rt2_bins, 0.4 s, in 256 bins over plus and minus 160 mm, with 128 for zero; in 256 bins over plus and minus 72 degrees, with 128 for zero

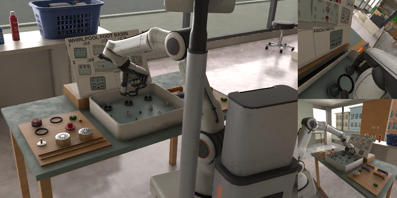R 667 87 70, 0 -1 -100, 47 -88 1, 29, tips 23 32 158, 24 101 158, 9 63 92, -14 60 82, -31 59 74. Base. Camera -795 582 754, 84 -34 -42, -36 -93 2

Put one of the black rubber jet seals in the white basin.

0 130 140 105 128 128 123 229 128 128 128 128 128 128 128 128 128 128 128 128 128 128 128 128 128 128
